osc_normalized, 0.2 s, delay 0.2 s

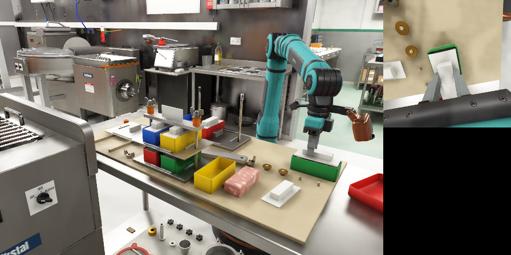R 651 191 87, 0 0 -100, -96 29 0, 27. Base. Camera 1561 106 465, -88 -32 -34, -35 94 1

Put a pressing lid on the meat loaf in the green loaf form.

[-0.002, 0.000, -0.003, 0.009, 0.010, 0.003, 1.00, 0.000, 0.000, 0.000]
